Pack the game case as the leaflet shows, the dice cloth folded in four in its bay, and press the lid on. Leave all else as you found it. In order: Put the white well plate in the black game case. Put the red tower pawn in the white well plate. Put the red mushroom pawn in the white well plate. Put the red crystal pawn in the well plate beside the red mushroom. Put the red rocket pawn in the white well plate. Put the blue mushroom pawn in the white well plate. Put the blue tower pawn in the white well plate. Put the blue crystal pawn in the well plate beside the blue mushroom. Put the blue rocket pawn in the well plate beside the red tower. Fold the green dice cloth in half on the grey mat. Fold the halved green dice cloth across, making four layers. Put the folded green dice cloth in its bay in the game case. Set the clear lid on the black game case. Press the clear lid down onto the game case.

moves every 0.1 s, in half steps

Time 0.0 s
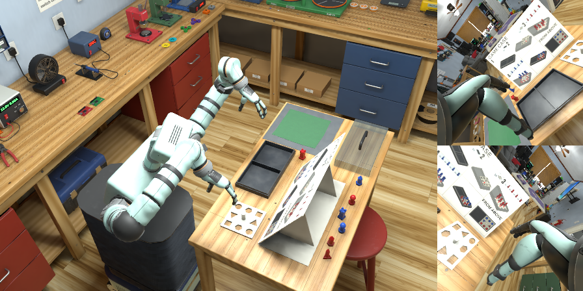C543 R489767479500600500587500451081t513490603i518589604m503590605e421743436 L520761577500600500413500549081t513510603i518411604m503410605e493770640

R498498499 L496496501
L496498501
L498498499
Re501498498 L498498499e499494502
R498498499 Le496492507
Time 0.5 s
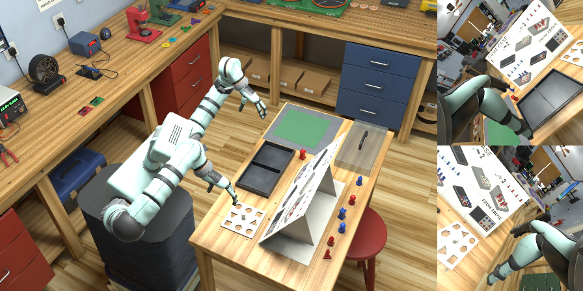C543 R489767478499600500587500451081t513490603i518589604m503590605e421743436 L521761577500600500413500549081t513510603i518411604m503410605e493770640

hold
R496500501e501492496 Le494490510
Re499488496 Le493486512
R498498499e499484496 Le491484513
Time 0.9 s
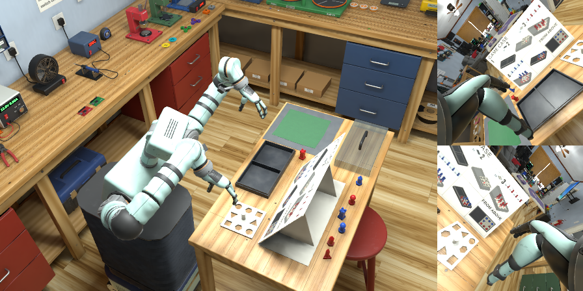C543 R490767479500600500587500451081t513490603i518589604m503590605e421740435 L521761577500600500413500549081t513510603i518411604m503410605e491768642

Re499488496 L496500501e491486513
Re499482496 Le489480515
Re499480496 Le487478516
Re498478499 Le486476516
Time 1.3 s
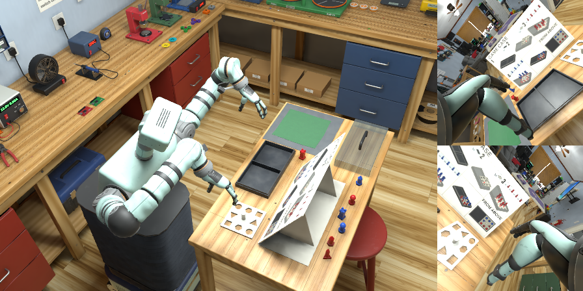C543 R489767479500600500587500451081t513490603i518589604m503590605e420735435 L520761577500600500413500549081t513510603i518411604m503410605e489764646

Re498480499 Le487478516
Re498478499 L498498499e486474516
Re498476499 Le484470517
Re498474500 Le484470517
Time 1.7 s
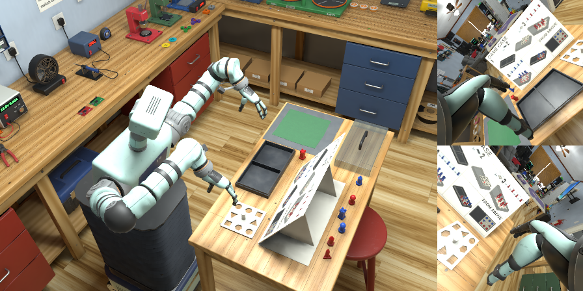C543 R490767478499600500587500451081t513490603i518589604m503590605e418730435 L521762577500600500413500549081t513510603i518411604m503410605e486758649

Re498474500 Le484468517
Re498476500 Le483466515
Re499476502 Le483466515
Re499478502 Le485466512
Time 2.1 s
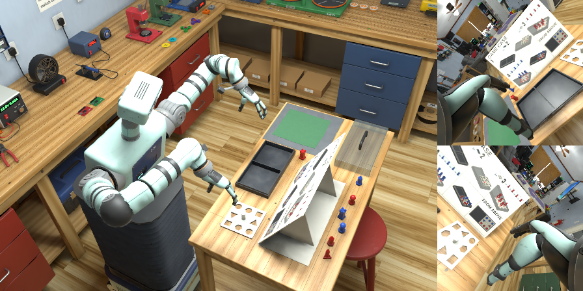C543 R489767479499600500587500451081t513490603i518589604m503590605e418723435 L520762577500600500413500549081t513510603i518411604m503410605e482751653

Re499478502 Le486466512
Re499478502 Le486464512
Re499476504 Le485460512
Re499478504 Le486460510
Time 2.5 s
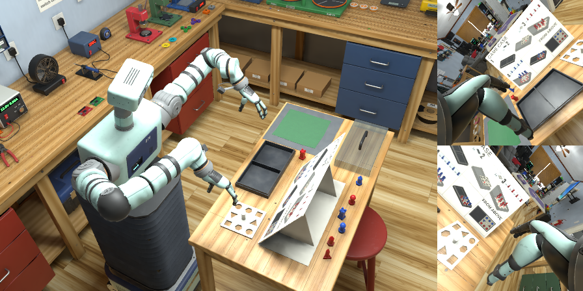C543 R490767479499600500587500451081t513490603i518589604m503590605e417718436 L521762577500600500413500549081t513510603i518411604m503410605e478743656

Re501480504 Le488462509
Re501480504 Le487458507
Re501480504 Le487456507
Re501480504 L496496501e489454507
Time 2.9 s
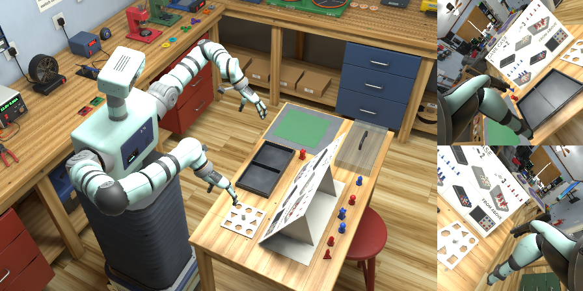C543 R490767478499600500587501451081t513490603i518589604m503590605e417713437 L521762577499600500413499549081t513510603i518411604m503410605e475734657

Re501480504 Le489450505
R496496499e501480504 Le489446505
Re501480506 Le492448502
Re501482506 L496496501e496458501
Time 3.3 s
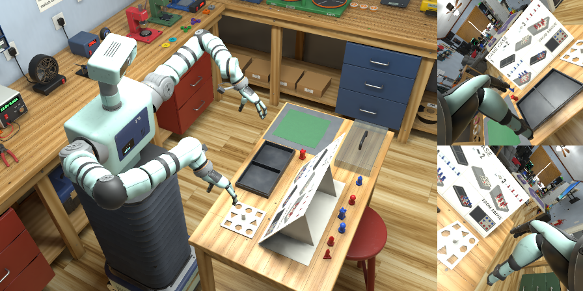C543 R489767479499600500587500451081t513490603i518589604m503590605e417708438 L520762578500600500413500549081t513510603i518411604m503410605e473723658

R498498499e501484504 Le500476502
Re503484503 Le505492503
Re503484503 Le507502502
Re501484504 L496494499e506504500
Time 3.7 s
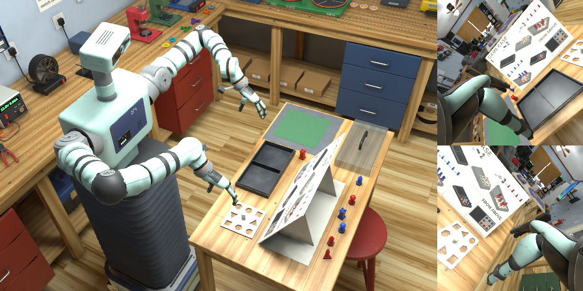C543 R489767478499600500587501451081t513490603i518589604m503590605e417704439 L521762578500600500413500549081t513510603i518411604m503410605e473719659

Re503486503 Le504504499
R496496499e501490504 Le504502501
Re500490502 Le502500500
Re502494501 Le502502500
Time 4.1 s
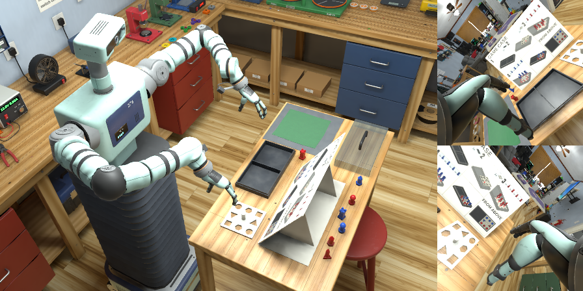C543 R489767479499600500587500451081t513490603i518589604m503590605e417701440 L520762577500600500413500549081t513510603i518411604m503410605e474719659

hold
Re503492503 L496494501e500500500
hold
R498492499
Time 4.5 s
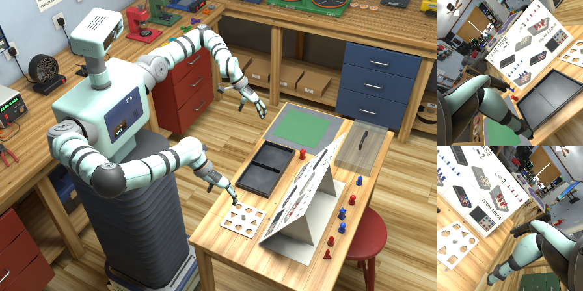C543 R489767479500600500587500451081t513490603i518589604m503590605e418699440 L520761578500600500413500549081t513510603i518411604m503410605e474719659

Re500500500 Le501498498
hold
hold
hold
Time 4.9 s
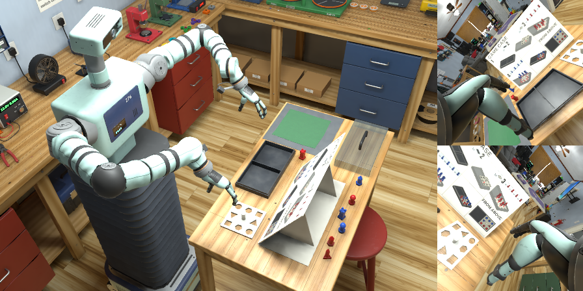C543 R489767478499600500587500451081t513490603i518589604m503590605e418699440 L520761578500600500413500549081t513510603i518411604m503410605e474718659

hold
hold
R497498503502500500500
R495502512510502499500
R492508525521504501500e501512498
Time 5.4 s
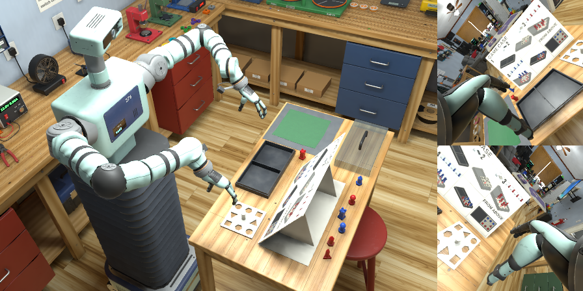C543 R489768480500600503587502450081t513490603i518589604m503590605e418700440 L520761578500600500413500549081t513510603i518411604m503410605e474718659

R488512540534508504500e499514496
R485514555547512507500e499526494
R483512570558516508500e496534491
R482506583570522509500e493538489
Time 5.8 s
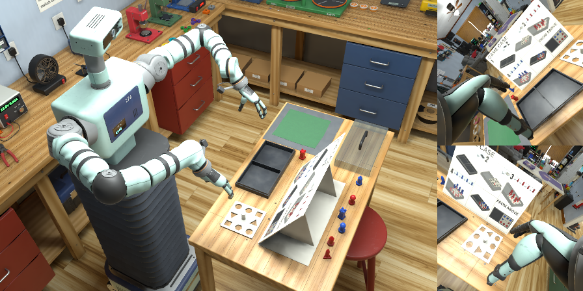C543 R486771493496593536581524447081t513490603i518589604m503590605e417705438 L520761578500600500413500549081t513510603i518411604m503410605e474718659

R482492591584530514500e491542490
R485474595595536517500e484550486
R492452591607544522500e482556486
R503430578615550529500e481562488
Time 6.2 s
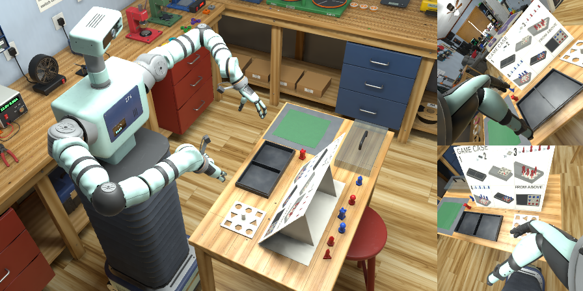C543 R484765516504547588560570460081t513490603i518589604m503590605e414715436 L520761578500600500413500549081t513510603i518411604m503410605e474718659

R517410551623558537500e474566488
R530398519631564543500e468568488
R542398477637566550500e462572489
R550406436642568555500e459572492
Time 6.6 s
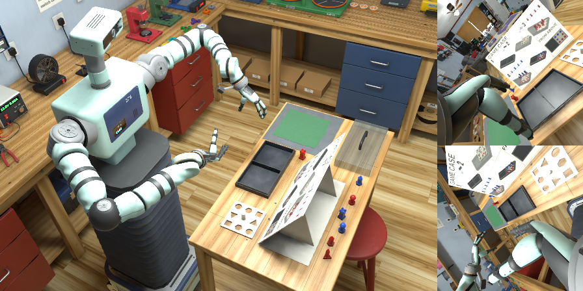C543 R492741521547466582524594525081t513490603i518589604m503590605e408728433 L520761578500600500413500549081t513510603i518411604m503410605e474718659

R551424400645568558500
R543450384647564560500
R527476386647560558500
R511502398642556555500
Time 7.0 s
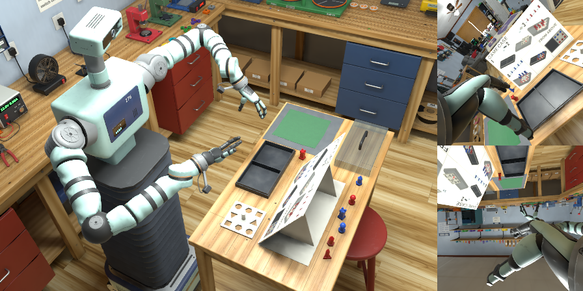C543 R504730495590458494521532592081t513490603i518589604m503590605e400742433 L520761577500600500413500549081t513510603i518411604m503410605e474718659

R495530415636550554500e479558516
R476558432628548556500e480550518
R461576450618546559500e480548518
R447584468605544558500e482544519
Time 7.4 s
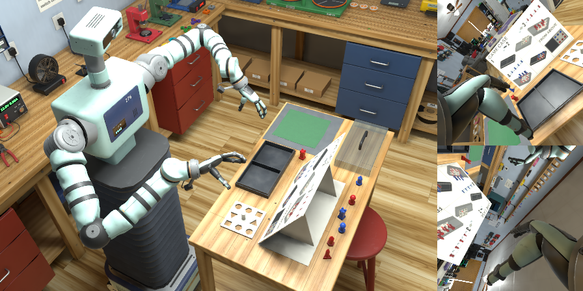C543 R502741479586521453552467579081t513490603i518589604m503590605e395753436 L520761578500600500413500549081t513510603i518411604m503410605e474718659

R434588486593542557500e482542519
R426582500580538556500e482536519
R420570512568532555500
R420558518556528550500
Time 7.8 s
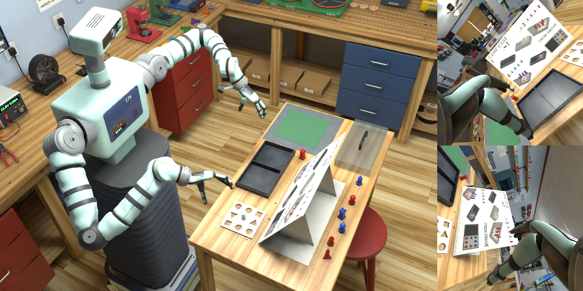C543 R484764478544585471589464527081t513490603i518589604m503590605e391761440 L520761578500600500413500549081t513510603i518411604m503410605e474718659

R422546518544524544500e486526516
R428534516535520541500e487522514
R438526516527514534500e490518511
R448518513520510528500e492514508
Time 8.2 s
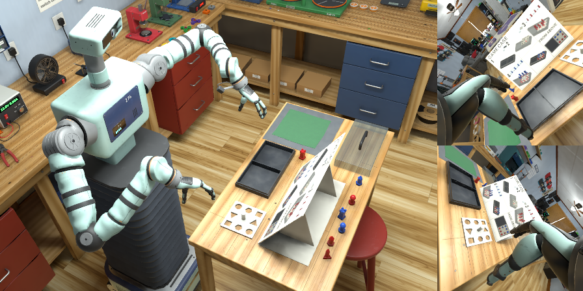C543 R467773482513599493599488506081t513490603i518589604m503590605e387766443 L520761578500600500413500549081t513510603i518411604m503410605e474718659

R459512508514508521500e496510507
R470506505508506515500e497506505
R480502503504504509500e499504502
hold
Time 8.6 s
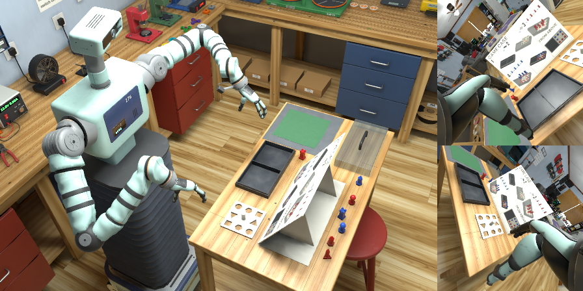C543 R460776483501600500600499501081t513490603i518589604m503590605e385768444 L520761578500600500413500549081t513510603i518411604m503410605e474718659

R496498501
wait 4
R496496499
hold
R496496499
hold
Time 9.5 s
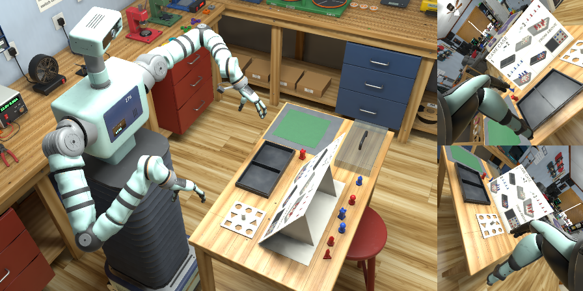C543 R460776483500600500600500501081t513490603i518589604m503590605e386768444 L520761578500600500413500549081t513510603i518411604m503410605e474718659

hold
E500501
E505514
E514542
E525574
